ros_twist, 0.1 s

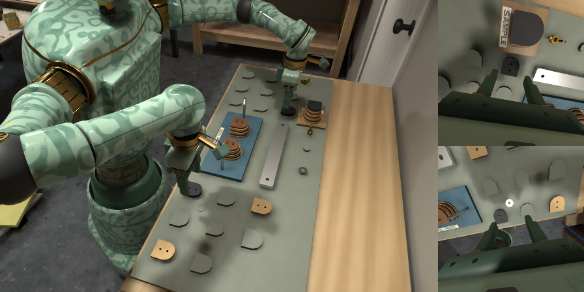R 403 -243 117, 0 1 -100, 0 -100 -1, 58. L 561 196 68, 0 0 -100, -1 -100 0, 55. Base. Camera 613 -673 686, -22 68 -70, 95 31 0

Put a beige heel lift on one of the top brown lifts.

right_twist: {linear: {x: -0.037, y: -0.204, z: -0.049}, angular: {x: 0.00, y: 0.00, z: 0.00}}
right_gripper: {position: 0.060}
left_twist: {linear: {x: 0.000, y: 0.000, z: 0.000}, angular: {x: 0.00, y: 0.00, z: 0.00}}
left_gripper: {position: 0.055}
cmd_vel: {linear: {x: 0.000, y: 0.000}, angular: {z: 0.00}}
